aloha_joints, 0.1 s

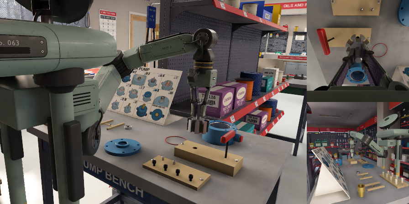R joints -31 117 66 103 -123 -105 -82, 588 -202 173, 0 0 -100, 0 100 0, 14. Torso joints 594. Base. Camera -161 -561 399, 78 58 -24, 61 -79 3
[-0.542, 2.046, 1.151, 1.795, -2.146, -1.827, -1.429, 0.12, 0.594, 0.000, 0.000, 0.000]

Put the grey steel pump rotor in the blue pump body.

[-0.515, 2.053, 1.175, 1.698, -2.120, -1.853, -1.359, 0.00, 0.594, 0.000, 0.000, 0.000]
